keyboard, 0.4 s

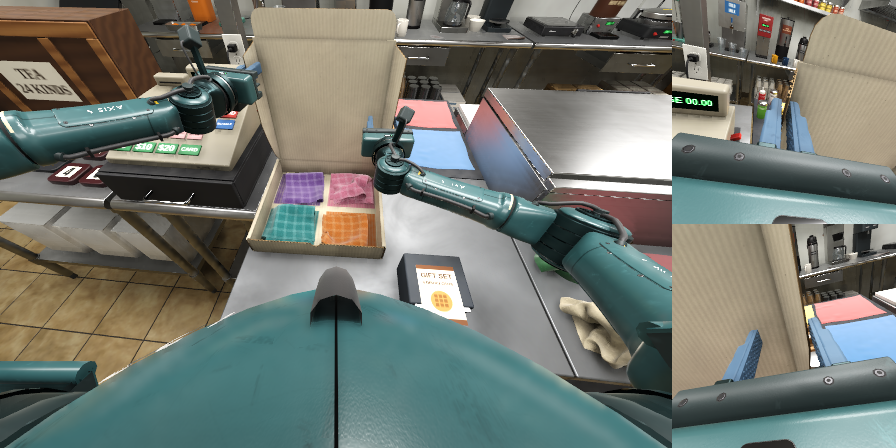R 121 289 555, 6 1 100, 100 0 -6, 56. L -188 183 590, 27 0 96, 96 1 -27, 8. Base. Head 0 52. Camera 497, 0 79 62, 100 0 0

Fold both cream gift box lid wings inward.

R> a6 r18 s44 j2 z3 L> d3 s1 q9
